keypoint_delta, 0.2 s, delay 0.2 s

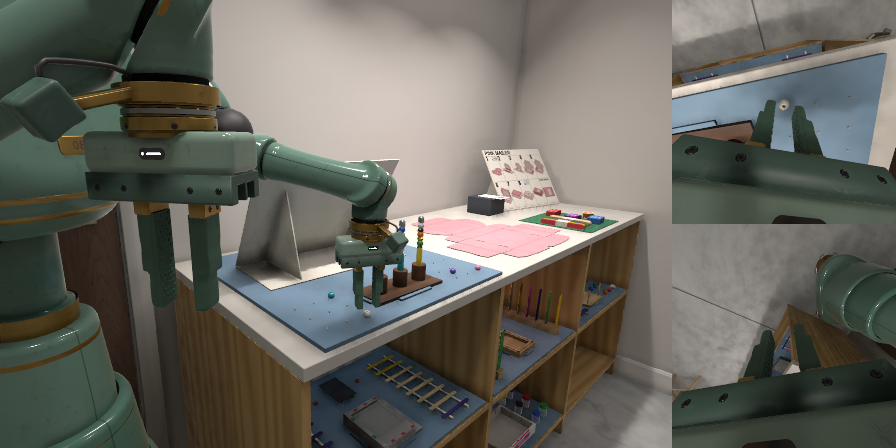R -118 120 287, 0 100 0, -98 0 19, 26. L 58 299 667, 0 100 -1, -97 0 -25, 22. Base. Camera 1142, 0 23 97, 100 0 0

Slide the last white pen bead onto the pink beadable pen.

R500500500 L500521501 B500500500
